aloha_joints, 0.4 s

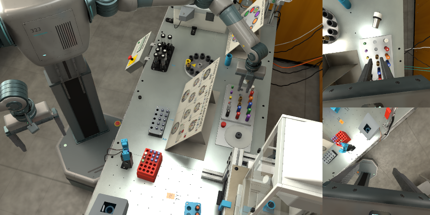R joints 110 41 -96 122 -74 88 -101, 494 -170 1304, 0 0 -100, 0 -100 0, 128. L joints 70 79 -95 68 -83 66 -55, 469 754 1017, -1 -1 -100, 67 75 -1, 29. Torso joints 940. Base. Camera 1128 -26 2254, -50 24 -83, 44 90 0
[1.216, 1.384, -1.656, 1.179, -1.449, 1.152, -0.961, 0.23, 1.913, 0.719, -1.683, 2.123, -1.294, 1.535, -1.757, 1.00, 0.940, 0.000, 0.000, 0.000]

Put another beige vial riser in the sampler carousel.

[1.197, 1.345, -1.688, 1.132, -1.432, 1.099, -0.972, 0.23, 1.914, 0.719, -1.683, 2.122, -1.293, 1.536, -1.757, 1.00, 0.940, 0.000, 0.000, 0.000]
